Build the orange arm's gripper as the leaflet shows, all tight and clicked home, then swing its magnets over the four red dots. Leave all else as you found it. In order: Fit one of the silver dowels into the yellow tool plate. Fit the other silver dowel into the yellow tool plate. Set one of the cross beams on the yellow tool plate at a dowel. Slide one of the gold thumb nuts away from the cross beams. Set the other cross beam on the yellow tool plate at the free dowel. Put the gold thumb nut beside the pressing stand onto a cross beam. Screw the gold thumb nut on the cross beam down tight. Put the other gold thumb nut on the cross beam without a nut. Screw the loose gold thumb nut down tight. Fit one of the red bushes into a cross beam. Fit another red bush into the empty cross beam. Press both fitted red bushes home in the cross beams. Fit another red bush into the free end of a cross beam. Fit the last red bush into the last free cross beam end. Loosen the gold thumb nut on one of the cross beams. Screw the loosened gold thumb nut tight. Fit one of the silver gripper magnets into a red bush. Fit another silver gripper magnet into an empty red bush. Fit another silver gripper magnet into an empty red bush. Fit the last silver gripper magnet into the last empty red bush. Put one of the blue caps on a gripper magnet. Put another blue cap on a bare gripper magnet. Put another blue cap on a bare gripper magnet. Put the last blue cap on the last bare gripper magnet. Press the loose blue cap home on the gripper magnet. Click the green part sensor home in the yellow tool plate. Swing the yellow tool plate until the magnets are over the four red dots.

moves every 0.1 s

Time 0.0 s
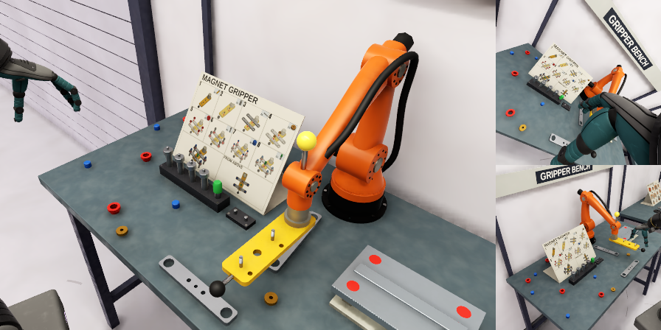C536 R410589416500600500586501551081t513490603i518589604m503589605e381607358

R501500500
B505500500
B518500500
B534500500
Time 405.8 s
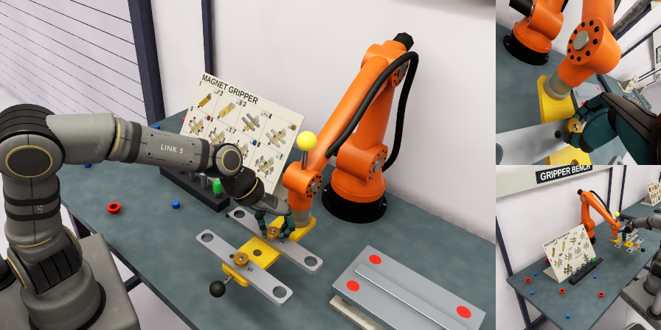C536 R519653402500600500599500490020t512522604i518555605m504555605e427576370

R500500498500501500500
hold
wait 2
R501500498500503500500
R501500499500506500500
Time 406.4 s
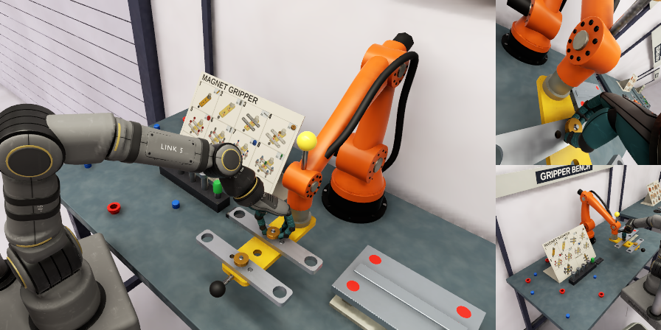C536 R519653402500600500599500488020t512522604i517555605m504555605e427576370

R501500499500510500500
R500500499500513500500
R500500498500513500500
R501500498500512500500
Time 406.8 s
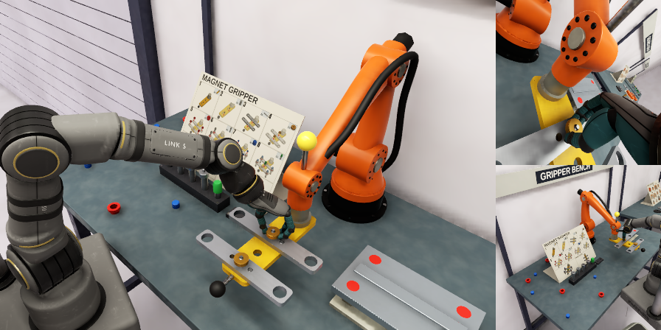C536 R519653402500600500597500477020t512522604i517554605m504556605e429577370

hold
hold
hold
R500499498t508535484m500485493
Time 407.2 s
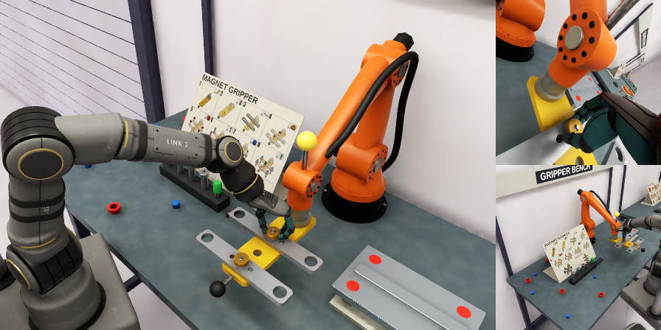C536 R519653403500600501596500471020t511522604i517554605m504556605e430577369

hold
hold
R500500498500503501500
R499499498500506501500
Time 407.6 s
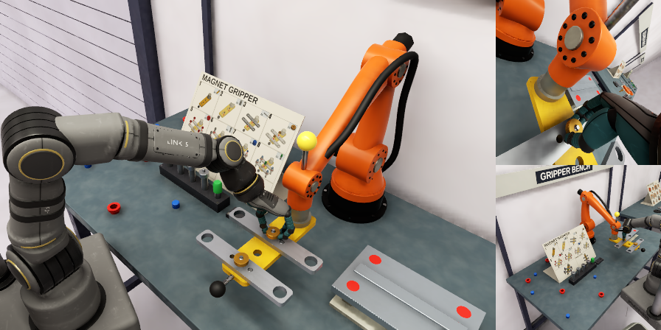C536 R519653403500600501595500470020t511522604i517554605m503556605e430577369

R499499498500511501500
R499499498500514500500
R499499498499514500500
R499499497499512500500
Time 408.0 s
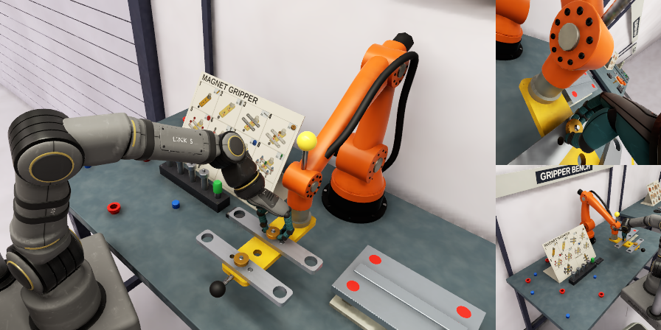C536 R520653403500600501591500458020t511522604i517554605m503556605e433578369

Rt509535484i499479491
R498499497
hold
hold
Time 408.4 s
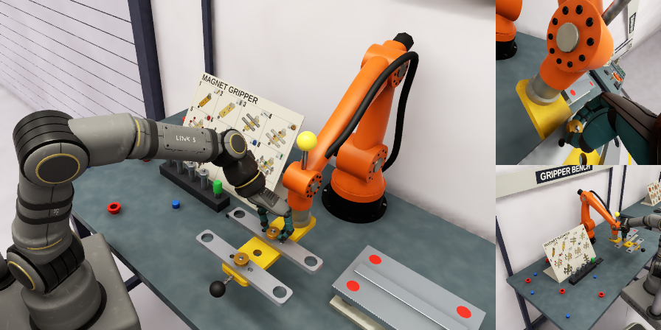C536 R520653403500600500588500453020t512522604i515554605m503556605e434578369

R498499496500504500500
R498499496500507500500
R498499496500512501500
R498500496500514501500
